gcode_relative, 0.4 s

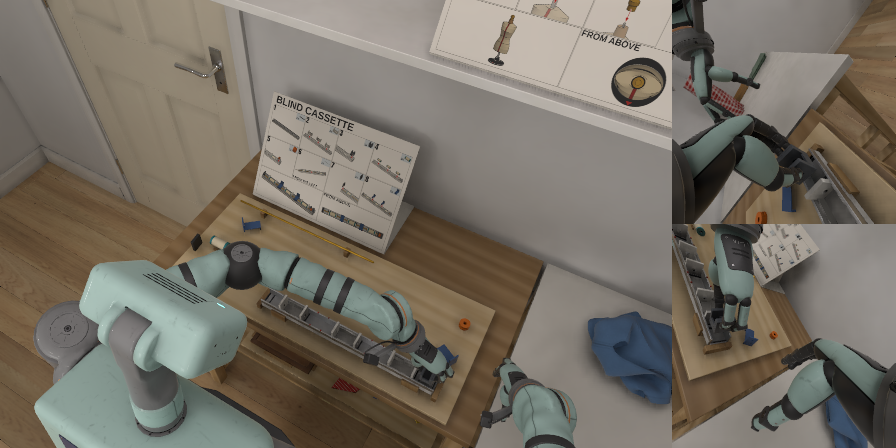R 441 -428 142, 0 -1 -100, 91 42 0, 74, tips 13 -4 104, 17 81 107, 3 83 105. L 434 -291 93, 15 -4 -99, 0 100 -4, 23, tips 12 -21 104, 17 -56 105, 3 -56 105. Base. Camera -39 -340 1128, 54 31 -78, 50 -87 0

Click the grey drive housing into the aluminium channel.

T1 G91 G1 X0.0 Y0.0 Z0.0 A0.0 B0.0 C0.0 S73.9
T2 G91 G1 X-4.9 Y-0.6 Z-8.4 A0.0 B0.0 C0.0 S7.7
